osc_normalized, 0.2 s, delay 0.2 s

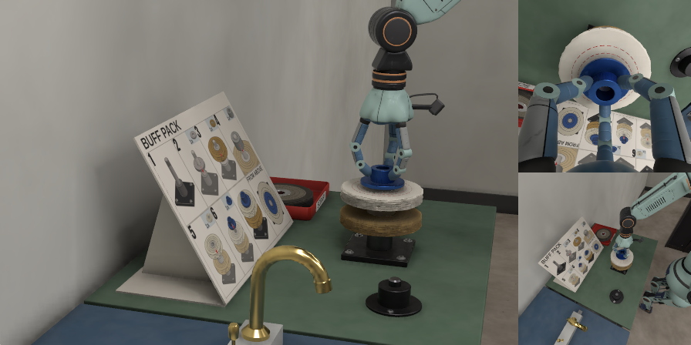R 366 209 162, 1 1 -100, -1 100 1, 37, tips 0 -26 146, 23 14 146, -23 14 146. Base. Camera -141 1644 580, 45 -85 -27, -88 -47 1

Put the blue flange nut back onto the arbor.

[-0.003, 0.001, -0.001, 0.005, 0.008, -0.633, 0.68, 0.000, 0.000, 0.000, 0.000, 0.000, 0.000, 0.000, 0.000, 0.000, 0.000, 0.000, 0.000]
